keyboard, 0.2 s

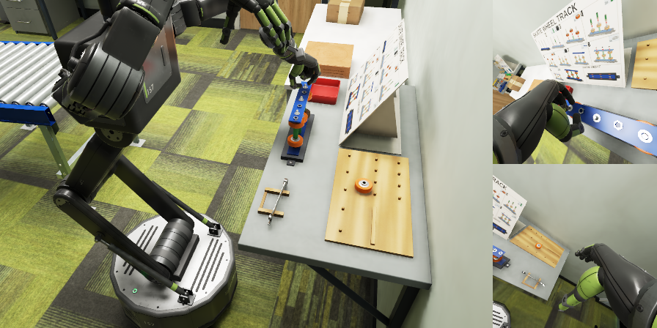R 4 318 708, 0 100 0, 96 0 -27, 96, tips 15 -12 123, 21 106 124, 4 106 125, -13 107 122, -28 104 102. L 159 632 1062, 0 100 0, -87 0 -49, 10, tips 17 -29 106, 17 -65 108, 6 -43 74, -10 -40 65, -21 -39 60. Base. Camera 1599, -2 67 75, 100 3 0

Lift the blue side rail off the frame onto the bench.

L> d1 r1 s1 e1
